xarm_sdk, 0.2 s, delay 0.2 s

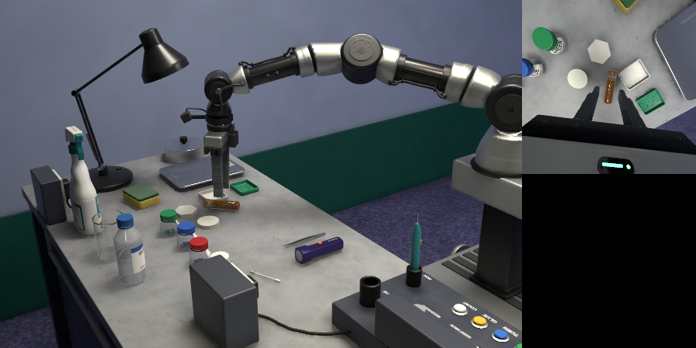R 549 -455 63, 3 -2 -100, -69 -72 0, 45. Camera 1212 888 740, -46 -79 -39, -86 52 -4
arm.set_servo_cartesian([549.0, -455.0, 63.2, -180.0, -1.9, -43.9])
arm.set_gripper_position(302)

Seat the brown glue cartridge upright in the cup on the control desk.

arm.set_servo_cartesian([550.0, -457.5, 43.9, -180.0, -2.0, -43.9])
arm.set_gripper_position(216)
